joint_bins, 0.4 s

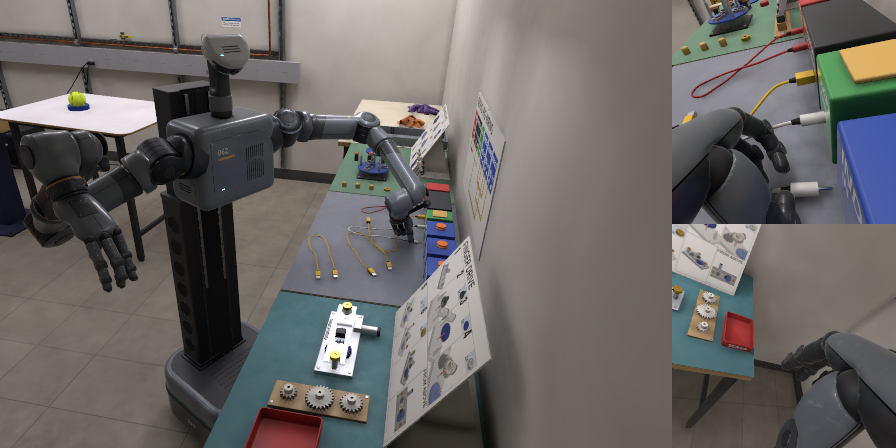R joints -19 64 60 123 83 -99 7, 370 -526 315, 0 0 -100, 100 0 0, 96, tips 17 -13 122, 29 106 123, 6 107 125, -18 107 121. L joints 55 77 -73 93 -118 97 -4, 482 429 18, 31 21 -93, 73 -68 9, 7, tips 18 -30 107, 25 -63 108, 6 -44 75, -13 -40 67. Torso joints 617. Base. Camera 1128 -827 789, -54 70 -46, 78 63 4

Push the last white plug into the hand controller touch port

128 128 128 128 128 128 128 255 128 128 128 128 128 128 128 128 128 128 128 128 125 120 126 115 123 121 123 22 128 128 128 128 128 128 128 128 128 128 128 128 128 128 128 128
